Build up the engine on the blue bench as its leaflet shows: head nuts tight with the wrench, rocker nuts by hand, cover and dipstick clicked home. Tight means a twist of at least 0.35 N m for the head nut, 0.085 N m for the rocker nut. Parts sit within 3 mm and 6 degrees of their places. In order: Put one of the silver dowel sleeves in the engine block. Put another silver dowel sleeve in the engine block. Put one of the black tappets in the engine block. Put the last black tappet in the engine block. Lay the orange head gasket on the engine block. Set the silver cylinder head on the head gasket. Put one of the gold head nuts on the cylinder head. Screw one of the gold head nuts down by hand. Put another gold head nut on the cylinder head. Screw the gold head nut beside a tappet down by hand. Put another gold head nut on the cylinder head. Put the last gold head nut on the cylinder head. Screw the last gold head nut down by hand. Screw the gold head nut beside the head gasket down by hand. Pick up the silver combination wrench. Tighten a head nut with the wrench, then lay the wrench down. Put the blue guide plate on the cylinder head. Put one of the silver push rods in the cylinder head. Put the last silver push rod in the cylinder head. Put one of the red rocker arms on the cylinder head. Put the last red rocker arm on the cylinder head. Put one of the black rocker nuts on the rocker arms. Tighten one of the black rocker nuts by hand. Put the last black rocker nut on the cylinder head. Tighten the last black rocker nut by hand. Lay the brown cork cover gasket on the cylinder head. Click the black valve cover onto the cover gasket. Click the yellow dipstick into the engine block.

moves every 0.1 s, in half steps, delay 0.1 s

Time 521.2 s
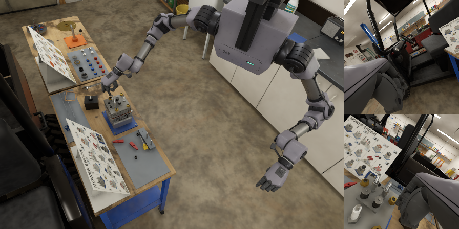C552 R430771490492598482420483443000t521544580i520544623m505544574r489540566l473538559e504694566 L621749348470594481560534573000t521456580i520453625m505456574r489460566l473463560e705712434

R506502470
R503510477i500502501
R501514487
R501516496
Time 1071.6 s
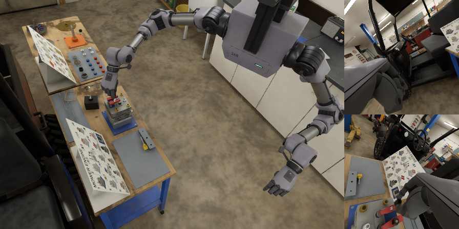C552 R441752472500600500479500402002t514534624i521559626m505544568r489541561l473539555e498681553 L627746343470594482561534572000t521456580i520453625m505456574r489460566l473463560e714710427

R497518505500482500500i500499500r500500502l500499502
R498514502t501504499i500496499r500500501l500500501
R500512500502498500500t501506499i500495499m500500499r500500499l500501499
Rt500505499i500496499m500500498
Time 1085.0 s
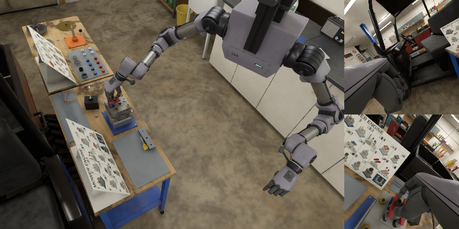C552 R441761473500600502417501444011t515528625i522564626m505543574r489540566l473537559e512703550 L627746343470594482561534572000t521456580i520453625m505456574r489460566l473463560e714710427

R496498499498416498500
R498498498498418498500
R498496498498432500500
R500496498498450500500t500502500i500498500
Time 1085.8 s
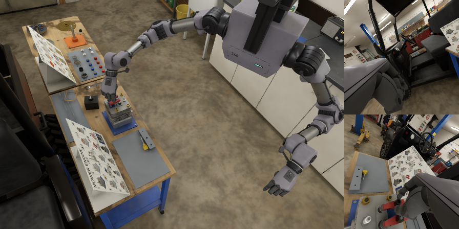C552 R440761473500600501487501401005t515532625i522561626m505543574r489540566l473537559e501693547 L627746343470594482561534572000t521456580i520453625m505456574r489460566l473463560e714710427

R500500500500512500500t500505499i499495499m500500499
R500500500500526500500t500509498i499491497m500500497r500500497l500500498
R500502502500540500500t500501500i500499500m500500501r500500501l500500501
R500500502500550500500i500501500m500500501r500500501l500500501
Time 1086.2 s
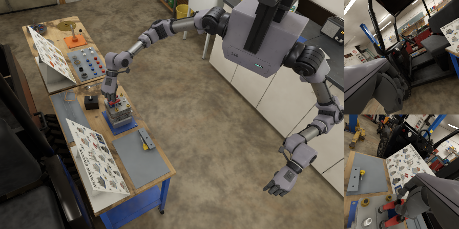C552 R440761473501600501478501402002t515534624i521559625m505543573r489540565l473537559e502692549 L627746343470594482561534572000t521456580i520453625m505456574r489460566l473463560e714710427

R500500502500556500500l500500501
R502502502500558502500
R502502500500558502500
R502500500500560500500i500498500
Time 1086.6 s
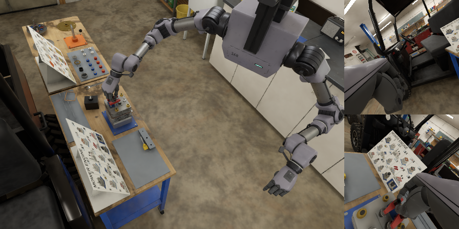C552 R440761473501600501444501417003t514533625i522561626m505543574r489540566l473537560e506694553 L627746343470594482561534572000t521456580i520453625m505456574r489460566l473463560e714710427

R502500500500560500500
R502500500500560502500t502502500
R502502500500560502500
R502502500500560500500
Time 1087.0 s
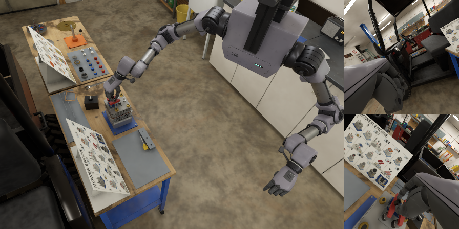C552 R440761474501600501415501447004t515532625i522559626m505543574r489540566l473537560e512703550 L627746343470594482561534572000t521456580i520453625m505456574r489460566l473463560e714710427

R502500500500558500500t501503499
R502500500502558500500
R502502500502558500500
R502502500502560500500
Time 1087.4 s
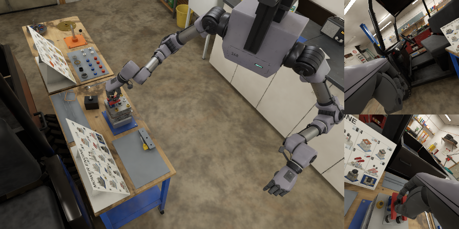C552 R441761474500600500401500486003t515533625i522559626m505543574r489540566l473537560e518714541 L627746343470594482561534572000t521456580i520453625m505456574r489460566l473463560e714710427

R502502500502558500500t501503499
R502502498502558500500
R503500497502560500500t501504499
R503500497502558500500i500499499
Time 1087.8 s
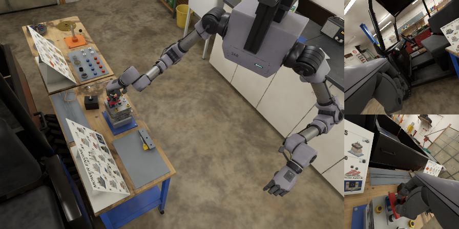C552 R441761474500600500404500527003t515533624i522559626m505543574r489540566l473537560e522721527 L627746343470594482561534572000t521456580i520453625m505456574r489460566l473463560e714710427

R502500498502548500500
R502502498502534500500
R500500498500520498500t502504499
R500500498500510498500
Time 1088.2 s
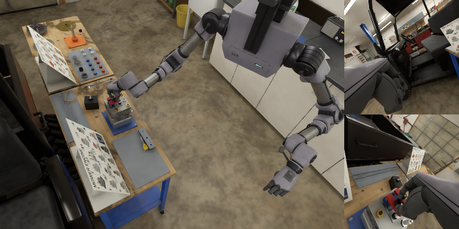C552 R442761474500600500418500558003t514533624i522560625m505543574r489540566l473537560e522724515 L627746343470594482561534572000t521456580i520453625m505456574r489460566l473463560e714710427

hold
hold
Rt502502499i500501500
Rt502497500i500504500
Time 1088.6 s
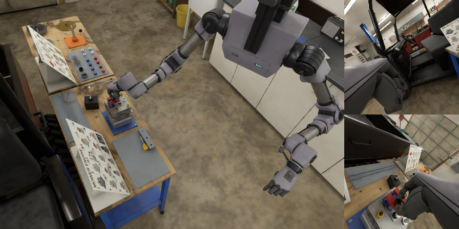C552 R442761474500600500421500561003t514534624i522560625m505543574r489540566l473537560e522724514 L627746343470594482561534572000t521456580i520453625m505456574r489460566l473463560e714710427

Rt503496500i501505500
Rt502496500
R500500500500498500500t501497500
R500502500500484500500t499498500
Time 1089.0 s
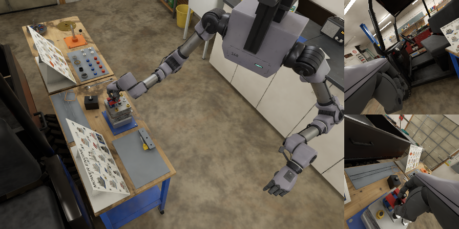C552 R441761474501600500421500561009t517529624i522565625m505543574r489540566l473537560e521724514 L627746343470594482561534572000t521456580i520453625m505456574r489460566l473463560e714710427

R500500500500464500500t498499500
R498500500500442500500
R496500501500426500500
R496500501500418500500
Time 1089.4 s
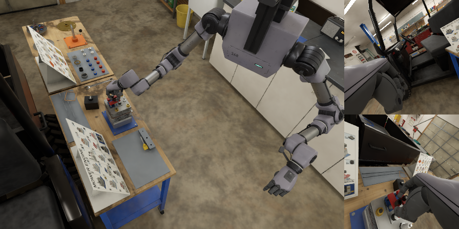C552 R441761474500600501406500535011t515528624i522565625m505543574r489540566l473537560e522723521 L627746343470594482561534572000t521456580i520453625m505456574r489460566l473463560e714710427

R498500500500418500500
R498500500498416498500
R498498500498416498500
R498498500498414498500
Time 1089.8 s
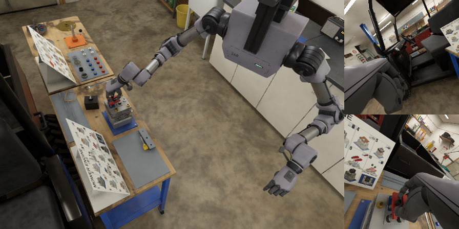C552 R441761474500600501403501478011t515528624i522565625m505543574r489540566l473537560e519715540 L627746343470594482561534572000t521456580i520453625m505456574r489460566l473463560e714710427

R498498498498416498500
R498498498498416498500
R498498498498418498500
R498500500498416498500
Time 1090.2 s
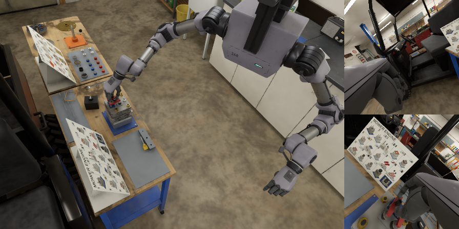C552 R441761473500600502433501426011t515528624i522565625m505543574r489540566l473537560e510699552 L627746343470594482561534572000t521456580i520453625m505456574r489460566l473463560e714710427

R496500499498420498500
R497498497498432498500
R499496496498450498500
R500498500500472500500t500504500i500496500
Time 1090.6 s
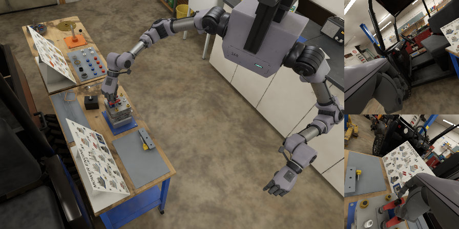C552 R440761473500600501478501402011t515528624i522565625m505543574r489540566l473537560e503692549 L627746343470594482561534572000t521456580i520453625m505456574r489460566l473463560e714710427

R500498500500488500500
R500500500t500504500i500496500
Rt500501500i500499500
Rt501505499i500495499m500500499r500500499l500500499
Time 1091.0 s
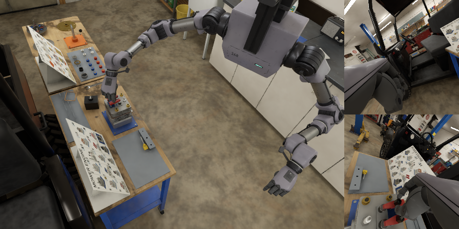C552 R440761473500600500487500401005t515532624i522561625m505543574r489540566l473537560e501692547 L627746343470594482561534572000t521456580i520453625m505456574r489460566l473463560e714710427

Rt501509498i499490497m500500497r500500497l500500497
Rt501510497i499489496
Rt501510497m500500497r500500497l500500497
R500500502500510500500m500500497r500500497l500500498
R500500502500524500500i499490497m500500497l500500498
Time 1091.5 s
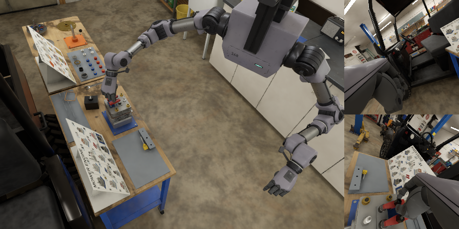C552 R440761473500600500486500401001t514535624i522559625m505543571r489540563l473537556e501693547 L627746343470594482561534572000t521456580i520453625m505456574r489460566l473463560e714710427

R500500502502540500500m500500497r500500497l500500498
R500500502502552500500m500500497r500501497l500501498
R502500502500558500500
R502500502498558500500t503508498m500500497r500501498l500501498
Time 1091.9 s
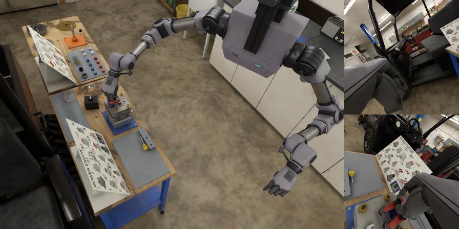C552 R440761473501600501457502410001t514535623i522559625m505544567r488541559l473538554e504692551 L627746343470594482561534572000t521456580i520453625m505456574r489460566l473463560e714710427

R502500502498558502500
R502500500500558502500t503507498i499491497m500501498r500501498l500501498
R502502500500560502500t503507498i499492497m500501498
R502502500500560500500t503506498i500493497r500501499l500501499
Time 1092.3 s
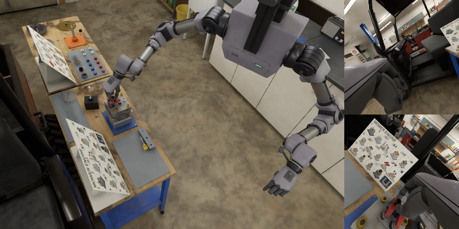C552 R440761474500600501425501434002t514535624i521559625m505544564r488542557l473539552e509698552 L627746343470594482561534572000t521456580i520453625m505456574r489460566l473463560e714710427

R502502500500560500500i500494498
R502500500502558500500
R504500499502558500500t503509497i499491497
R503500497500558500500
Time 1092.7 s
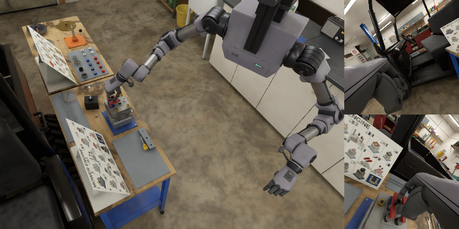C552 R441761474501600500404501471002t514534624i521559625m505545563r488542556l472540551e515709546 L627746343470594482561534572000t521456580i520453625m505456574r489460566l473463560e714710427

R502502498500558502500t503510497i499490496r500501500
R502500498502558502500
R503500497502558500500l500501500
R503500497502560500500
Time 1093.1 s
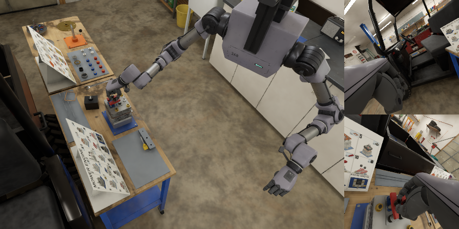C552 R441761474500600500401500517002t514534623i521558625m505545563r488543556l472540551e521720531 L627746343470594482561534572000t521456580i520453625m505456574r489460566l473463560e714710427

R503500497502560500500
R503500497502558500500
R502500498500548500500
R502500498500536500500
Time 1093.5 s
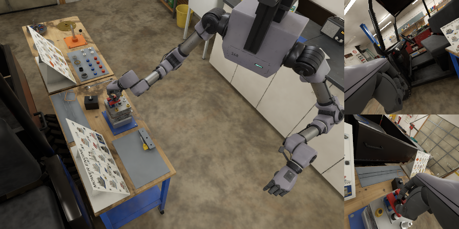C552 R441761474500600500414500551002t514534623i521558625m505545563r488543556l472541551e522723520 L627746343470594481561534572000t521456580i520453625m505456574r489460566l473463560e714710427

R500500498502520498500
hold
R500500498
R500500498500500500500
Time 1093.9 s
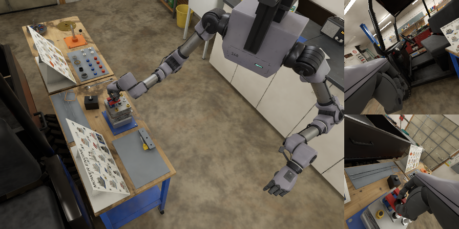C552 R442761474501600501421500561002t514534623i521558625m505545563r488543556l472541551e522724514 L627746343470594482561534572000t521456580i520453625m505456574r489460566l473463560e714710427

Rt503509498i499492497
Rt502504499i500497499
Rt500499500i500501500
hold
Rt500499500
Ri500501500
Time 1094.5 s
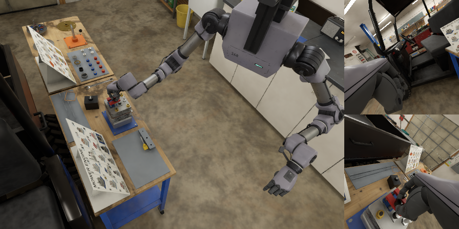C552 R441761474501600500421500561004t514532624i522560625m505545563r488543556l472541551e522724514 L627746343470594482561534572000t521456580i520453625m505456574r489460566l473463560e714710427

Rt500498500i500502500
Ri500502500
Rt501498500
Rt501498500i500502500m500499504r500498504l500498503
Rm500498507r500497506l501498505
R500500500500484500500t501498501i500502501m500498507r500497507l501498506
R500500500500464500500m500500506r500499505l500499505
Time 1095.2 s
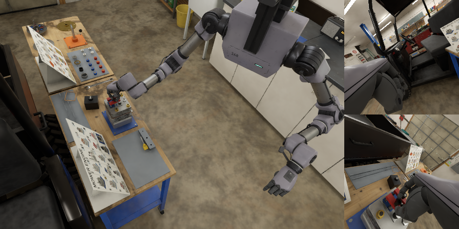C552 R441761474501600500421500561008t514530624i522563625m505543566r488541559l473539554e522724513 L627746343470594482561534572000t521456580i520453625m505456574r489460566l473463560e714710427

R498500502500442500500i500501500m500501505r500500504
R497500503500426500500l500500502
R496500501498420500500
R498500500498416498500
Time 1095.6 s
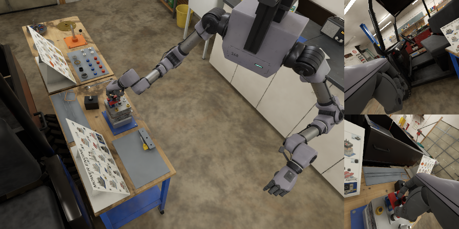C552 R441761474500600501404500528010t515528625i522564625m505543573r489540565l473538559e522722526 L627746343470594482561534572000t521456580i520453625m505456574r489460566l473463560e714710427

R498500498498416498500
R498498498498416498500
R498498498498416500500
R498498498498416500500
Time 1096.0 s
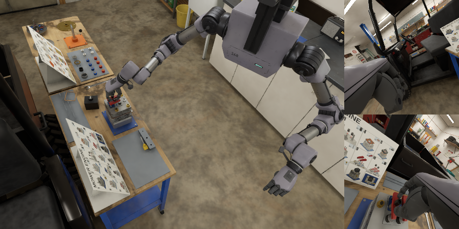C552 R441761474501600501405501470011t515528625i522564625m505543574r489540566l473538559e516711544 L627746343470594482561534572000t521456580i520453625m505456574r489460566l473463560e714710427

R498498498498416498500
R498498498498418498500
R496498499498418498500
R498498498500418498500
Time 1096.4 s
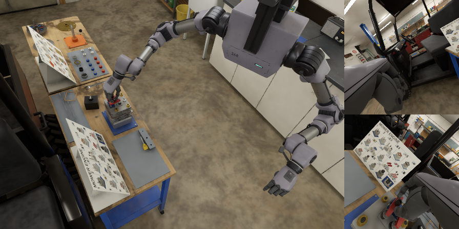C552 R440761473500600501438501422011t515528625i522564625m505543574r489540566l473538559e508696552 L627746343470594482561534572000t521456580i520453625m505456574r489460566l473463560e714710427

R498496498498430498500
R500498498498450498500t500502500
R500500500500472498500t500506500i500497501
R502500498500488500500
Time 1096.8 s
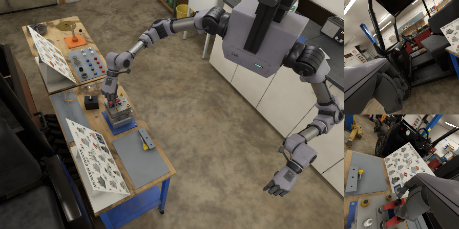C552 R440761473500600501481501402010t515528625i522564625m505543574r489540566l473538559e502692548 L627746343470594482561534572000t521456580i520453625m505456574r489460566l473463560e714710427

Ri500495500
Rt500504499i499496499
R498500500500512498500t500501499
R498500502500526498500
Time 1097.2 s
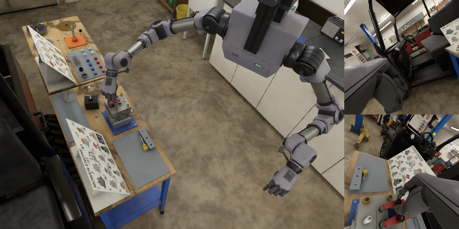C552 R440761473500600501487501401004t515533625i522560626m505543574r489540566l473538559e501693547 L627746343470594482561534572000t521456580i520453625m505456574r489460566l473463560e714710427

R500500502500540500500
R500500502500552502500i500499500
R500502502500556502500t501505499i500495498
R502502500500558500500t501509498i499491497m500500497r500500497l500500498
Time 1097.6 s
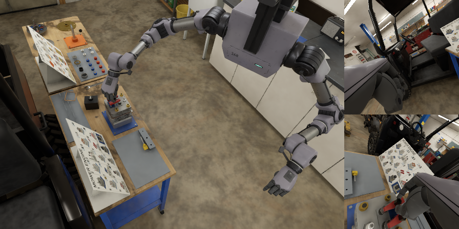C552 R440761473500600501462501408004t514533624i522560626m505543574r489540566l473538559e504692551 L627746343470594482561534572000t521456580i520453625m505456574r489460566l473463560e714710427

R502500500500558500500t502511497i499489496
R502500500500560502500m500500497r500500497l500500497
R502500500500560502500i499491497m500500497r500500497
R502500500500558500500t503508498i499493498m500500497l500500498
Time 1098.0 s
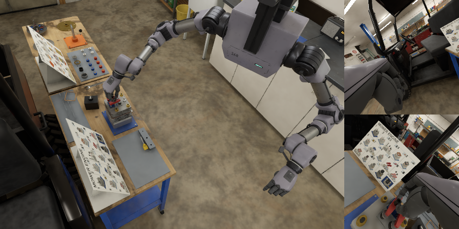C552 R440761474501600501428501431001t513535624i521558625m505544571r489540563l473538557e509698552 L627746343470594482561534572000t521456580i520453625m505456574r489460566l473463560e714710427

R500500500500560500500m500500497r500500497l500500498
R502500500500560502500t504506498i500495498m500500497r500501497l500500498
R502500500500560502500t504505499i500496499m500500497l500501498
R502500500502558500500t504503499i500498499m500501498r500501499
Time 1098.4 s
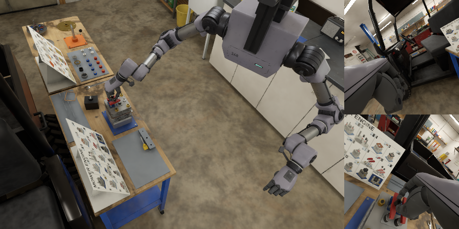C552 R440761474500600500406500466001t513534624i521558625m505544567r489541559l473538554e516709546 L627746343470594482561534572000t521456580i520453625m505456574r489460566l473463560e714710427

R502500500502558500500t503503499
R502502500502558500500t502503499m500500501r500500501l500500501
R502502500502558500500t501505499i500497499m500500502r500500502
R502502498502558500500t501509498i499493498m500500501r500500501
